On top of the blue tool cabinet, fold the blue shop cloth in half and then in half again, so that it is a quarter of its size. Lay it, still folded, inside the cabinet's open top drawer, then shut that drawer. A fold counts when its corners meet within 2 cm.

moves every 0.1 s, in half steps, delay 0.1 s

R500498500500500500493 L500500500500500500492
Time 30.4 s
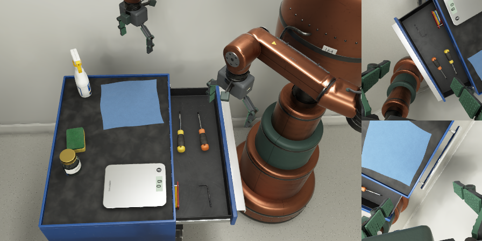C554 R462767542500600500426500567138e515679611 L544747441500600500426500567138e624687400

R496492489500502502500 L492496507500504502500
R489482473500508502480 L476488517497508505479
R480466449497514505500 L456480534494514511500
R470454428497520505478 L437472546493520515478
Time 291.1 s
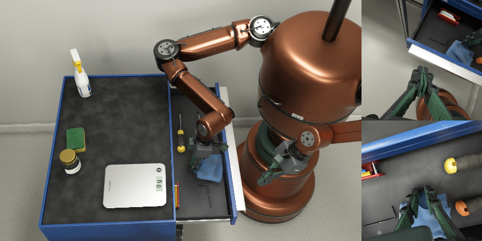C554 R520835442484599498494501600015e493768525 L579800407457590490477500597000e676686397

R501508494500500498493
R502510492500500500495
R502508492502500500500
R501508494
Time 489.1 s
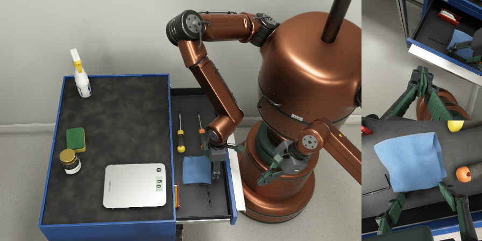C554 R540836440500600501491499600086e509714503 L579800407458590490476500597000e680770372

R499510506
R499508506500498498500
R499508506500498498500e500502498
R499508506
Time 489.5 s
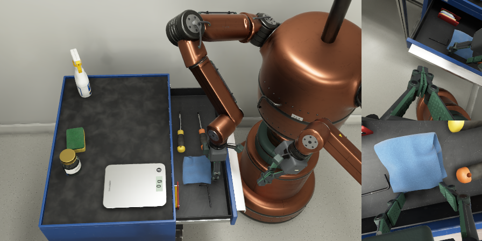C554 R540836440499600500491500600090e508715503 L579800407458590490476500597000e680770372

R499508506500496498500
R501508506500498498503
hold
hold
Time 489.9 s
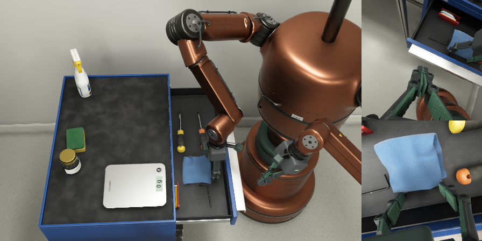C554 R540836441500600500489500599091e508714504 L579800407458590490476500597000e680770372

R501506504502500500497
hold
hold
hold
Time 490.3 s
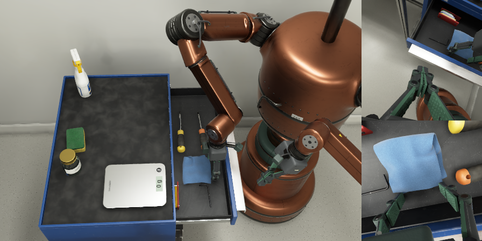C554 R539836441500600500489500599092e508714504 L579800407458590490476500597000e680770372

hold
hold
R500500500500500500500 Le496510501
hold
hold
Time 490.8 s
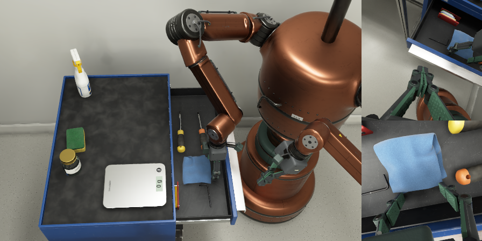C554 R539836441499600500489500599092e508714504 L579800407458590490477500597000e680770372

hold
R500500500 Le496508501
hold
hold
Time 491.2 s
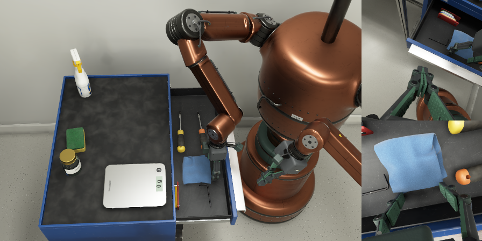C554 R539836441499600500489500599091e508714504 L578800407458590490477500597000e680772372

hold
R502506502500500498504
R501510504502498498508
R499510504
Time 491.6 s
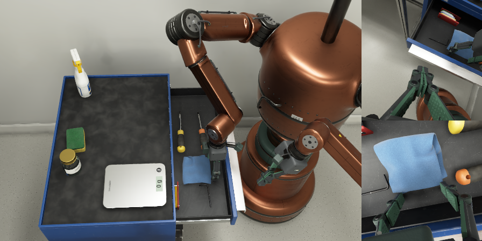C554 R539836441500600500489500599096e508714504 L579800407458590490476500597000e679772373

R499508504502498498504
R499508504
R499508504500498500503
R499508506
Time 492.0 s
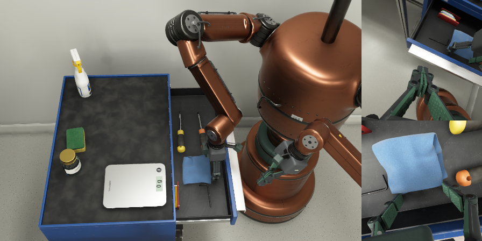C554 R539837441500600501488499599105e508715504 L579800407458590490476500597000e679772373

hold
hold
hold
hold
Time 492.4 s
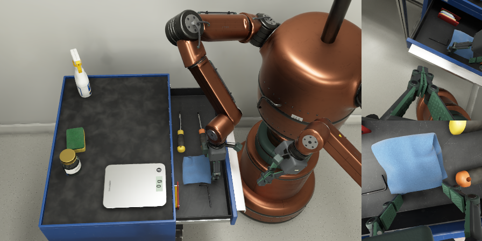C554 R539838442500600500487500599107e508715504 L579800407458590490476500597000e679772373

hold
hold
R499500504
R500496502
R500490500
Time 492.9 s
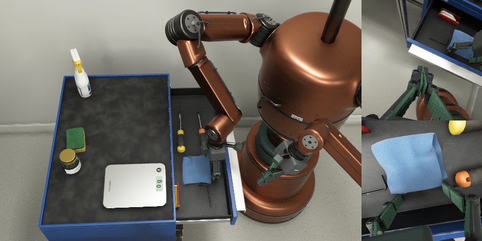C554 R539837442500600500487500599106e508715504 L579800407458590490476500597000e679772373

R499486496500500498508
R496482491
R494482489500502500500
R496486491
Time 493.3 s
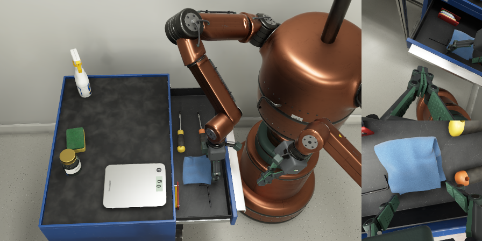C554 R539835441501600500487500599116e508714505 L578800407458590490477500597000e679772373

hold
hold
hold
R502500500500500500490
R506502499500500500479
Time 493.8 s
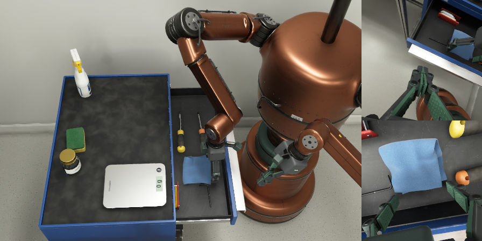C554 R538834440500600500488500599116e508714505 L578800407458590490476500597000e679772373

R509504498
R511504498500502500477
R509504498
R509504498
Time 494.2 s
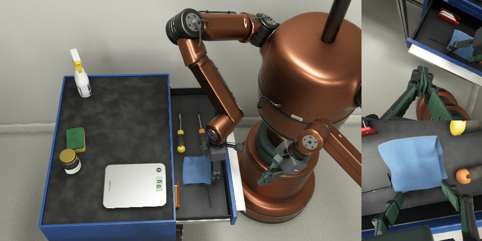C554 R539834440500600500488500599091e508714504 L579800407458590490476500597000e679772373

hold
R504502499
R502506500
R502512500
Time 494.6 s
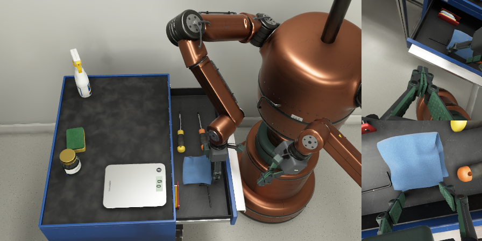C554 R540835439500600500489500599085e509714503 L578800407458590490476500597000e679772373

R500512502
hold
R500506502500500500497
R500506502500500500509
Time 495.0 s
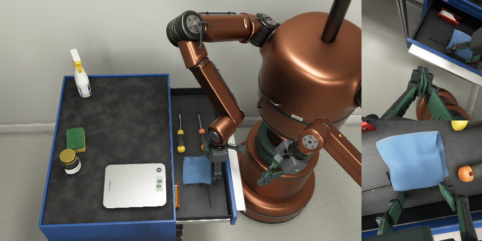C554 R541836439500600500489500599086e509715503 L579800407458590490476500597000e679772373

hold
hold
hold
hold
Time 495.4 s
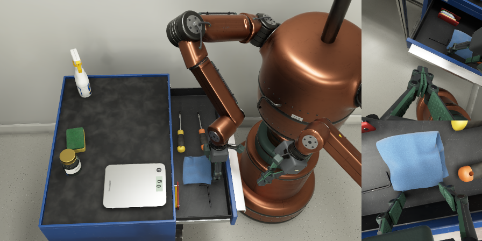C554 R541836439500600500489500599085e509715502 L579800407458590490476500597000e679772373

hold
R500502502
R500496502502500498500
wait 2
R500498502500504500500
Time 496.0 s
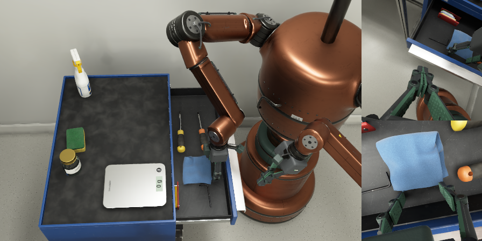C554 R541836439500600501489499599085e509715502 L578800407458590490476500597000e679772373

R498498502500508500500
hold
R498500500
R500506500e506496493
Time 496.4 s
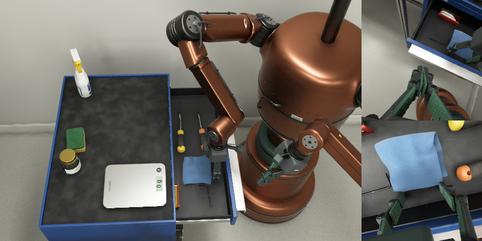C554 R540835440500600501492499600085e509715503 L578800407458590490476500597000e679772373

R500510500e504500493
hold
hold
R500506502500500500500
